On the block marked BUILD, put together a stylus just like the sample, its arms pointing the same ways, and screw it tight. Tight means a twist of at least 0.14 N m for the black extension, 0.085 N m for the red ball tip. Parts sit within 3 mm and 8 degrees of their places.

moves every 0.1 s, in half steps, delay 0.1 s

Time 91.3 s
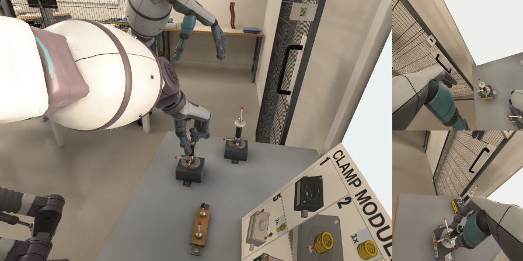C531 R500600385500600500581500559006t509539654i536575656m509556588e442511265 L505544430500600500403500476119t521514652i530370654m506370654e431560501

Rt507511499i495490498
Rt509510499i494490497
Rt509505500i495494499
Rt509505500
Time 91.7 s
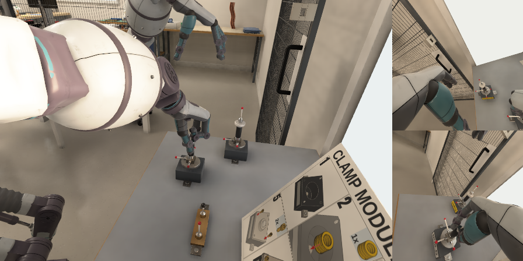C531 R500600385500600500581500559000t508547653i536567655m509556588e442511265 L505544430500600500403500476119t521514652i530370654m506370654e431560501

Rt510505499i496495498
Rt511505498i495495497
Rt512506497i494494496
Rt511507497i494493496
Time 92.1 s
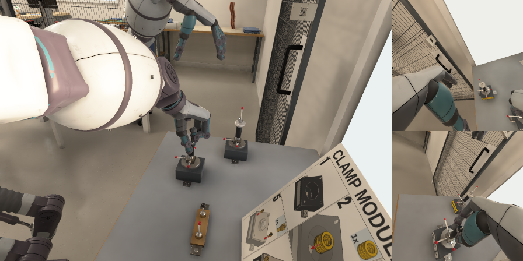C531 R501600385500600500581500559000t513544653i532571656m509556588e442511265 L505544430500600500403500476119t521514652i530370654m506370654e431560501

Rt511508497i495492497
Rt510509497i497491497
hold
Rt503498500i498502500
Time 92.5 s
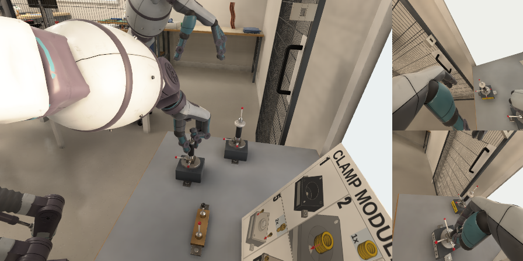C531 R501600385500600500581500559004t520541653i525574655m509556588e442511265 L505544430500600500403500476119t521514652i530370654m506370654e431560501

Rt502495500i499505500
Rt500495500
Rt494497500i505502500
Rt488502500i511498500
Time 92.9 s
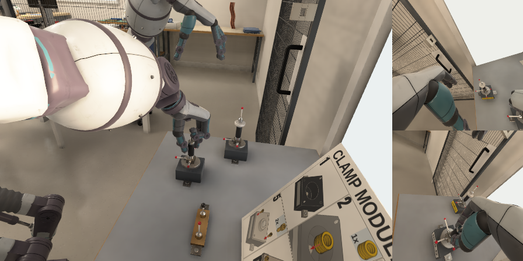C531 R500600385500600500581500559010t523537653i524578655m509556588e442511265 L505544430500600500403500476119t521514652i530370654m506370654e431560501

Rt484507500i514493500
Rt489509500i511491500
Rt497509500i504491499
Rt505510499i497490498
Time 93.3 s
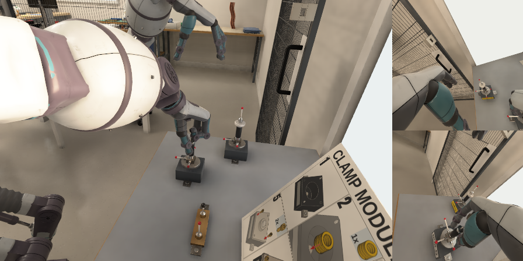C531 R500600385500600500581500559000t506543653i539572656m509556588e442511265 L505544430500600500403500476119t521514652i530370654m506370654e431560501

Rt509510499i494490497
Rt509506500i495494498
Rt509505500i496495498
Rt509505499i496495498
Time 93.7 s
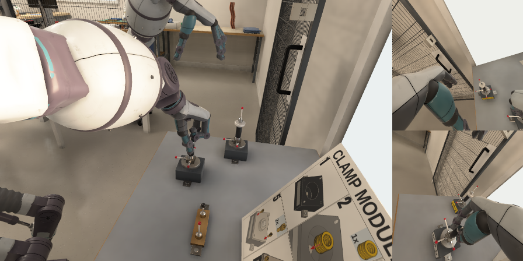C531 R500600385500600500581500559000t509547653i536567655m509556588e442511265 L505544430500600500403500476119t521514652i530370654m506370654e431560501

Rt510505498i495495497
Rt510505498i494494497
Rt511506498i494494497
Rt511507497i494493497
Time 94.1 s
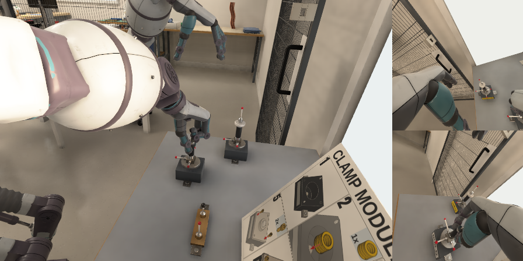C531 R500600385500600500581500559000t514543653i531572655m509556588e442511265 L505544430500600500403500476119t521514652i530370654m506370654e431560501

Rt511509497
Ri498491497
Rt503499500i498501500
Rt501496500i498504500
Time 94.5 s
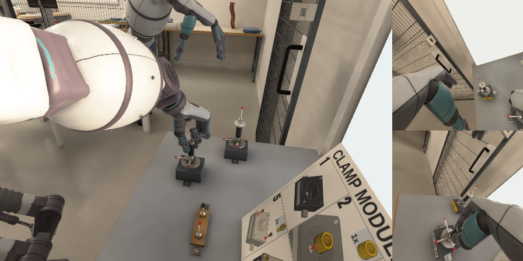C531 R501600385500600500581500559003t522541653i525574655m509556588e442511265 L505544430500600500403500476119t521514652i530370654m506370654e431560501

Rt501494500i499505500
Rt497496500i503503500
Rt490500500i509499500
Rt485506500i514494500
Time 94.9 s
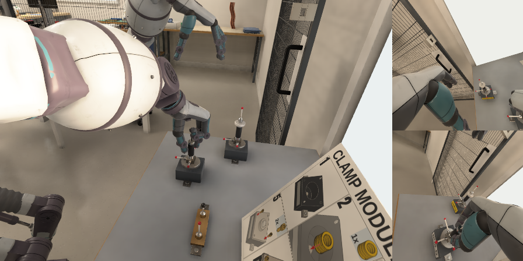C531 R500600385500600500581500559011t521536654i525579655m509556588e442511265 L505544430500600500403500476119t521514652i530370654m506370654e431560501

Rt486509500i513492500
Rt493509499i507492499
Rt502509499i499491498
Rt508510499i494489497
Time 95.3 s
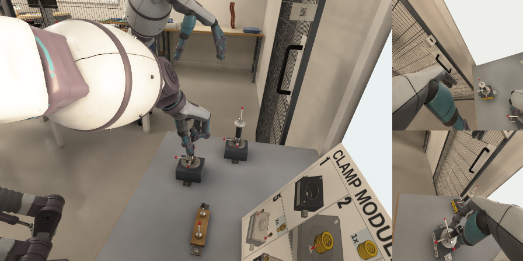C531 R500600385500600500581500559000t506545653i540570655m509556588e442511265 L505544430500600500403500476119t521514652i530370654m506370654e431560501

Rt509509499i494490497
Rt509505500i496494499
Rt510505499i496495498
Rt510505499i495495498
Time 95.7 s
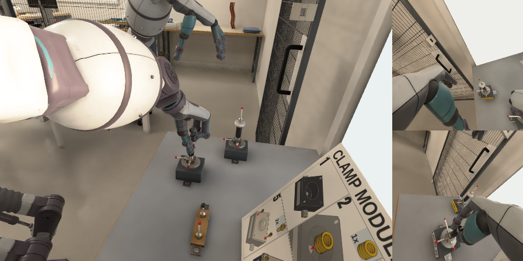C531 R500600385500600500581500559000t509546653i536568655m509556588e442511265 L505544430500600500403500476119t521514652i530370654m506370654e431560501

Rt511505498i494495497
Rt511506498i494494497
Rt512508497i494493496
Rt511509497i495492497
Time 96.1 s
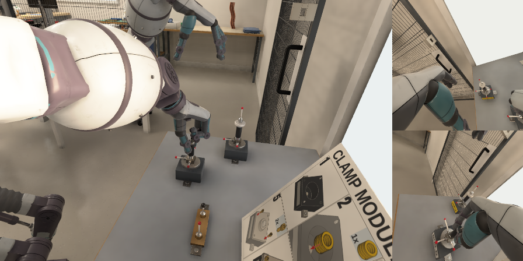C531 R500600385500600500581500559001t513542653i530572655m509556588e442511265 L505544430500600500403500476119t521514652i530370654m506370654e431560501

Rt510510497
hold
Rt503498500i499502500
Rt502495500i499505500
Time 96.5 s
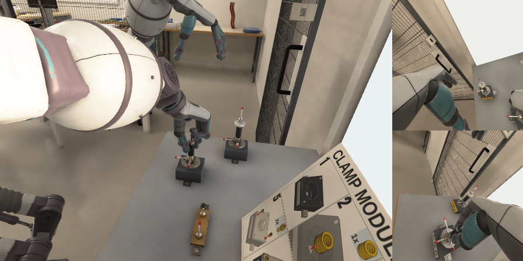C531 R501600385500600500581500559004t521540653i524575655m509556588e442511265 L505544430500600500403500476119t521514652i530370654m506370654e431560501

Rt500495500i501504500
Rt493498500i506501500
Rt486503500i512497500
Rt484508500i514493500
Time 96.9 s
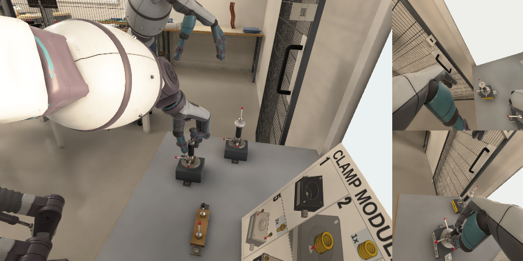C531 R500600385500600500581500559011t521536654i526579656m509556588e442511265 L505544430500600500403500476119t521514652i530370654m506370654e431560501

Rt490509499i510492499
Rt498510499i502491499
Rt506510499i496490498
Rt509510499i494489497
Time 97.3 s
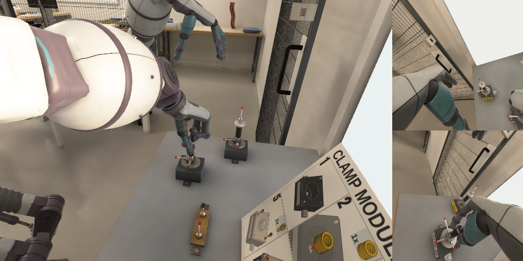C531 R500600385500600500581500559000t506545653i539570655m509556588e442511265 L505544430500600500403500476119t521514652i530370654m506370654e431560501

Rt510505500i496494498
Ri496495498
Rt510504499i496495498
Rt511505498i495495497
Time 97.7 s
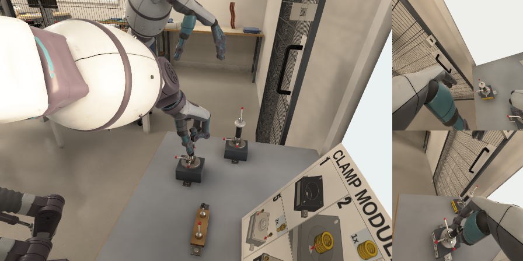C531 R500600385500600500581500559000t510546653i535569655m509556588e442511265 L505544430500600500403500476119t521514652i530370654m506370654e431560501

Rt511505498i494494497
Rt511506498i494494497
Rt511507497i494492497
Rt510509497i495491497
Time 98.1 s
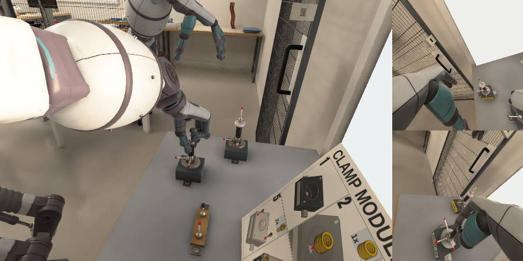C531 R501600385500600500581500559001t515543653i530573655m509556588e442511265 L505544430500600500403500476119t521514652i530370654m506370654e431560501

Rt509510497
Rt504498500i499502500
Rt502495500i500504500
Rt500495500i499505500
